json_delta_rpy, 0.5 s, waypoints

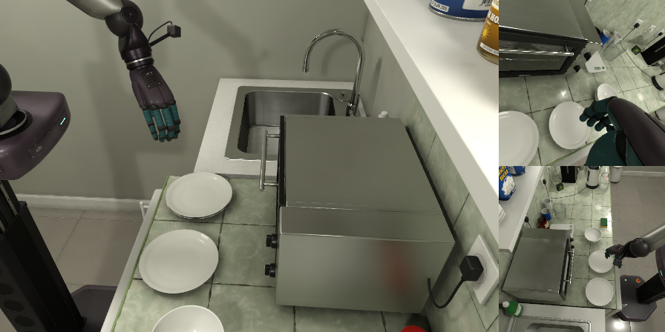R 426 49 331, -12 14 -98, 66 -73 -19, 74, tips 15 2 125, 21 92 125, 4 92 125, -12 91 122, -28 93 108. Camera 681 -711 820, -5 78 -62, 100 7 0

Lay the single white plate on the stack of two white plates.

{"arm": {"position": {"x": -26.4, "y": -111.3, "z": -91.2}, "rotation": {"roll": 6.0, "pitch": 5.9, "yaw": -37.3}, "grip": 0.54, "thumb": {"thumb_x": 0.0, "thumb_y": 7.9, "thumb_z": 0.0}, "index": {"index_x": 0.0, "index_y": -11.1, "index_z": 0.0}, "middle": {"middle_x": 0.0, "middle_y": -10.6, "middle_z": 0.0}, "ring": {"ring_x": 0.0, "ring_y": -10.3, "ring_z": 0.0}, "little": {"little_x": 0.3, "little_y": -10.8, "little_z": 1.4}}}
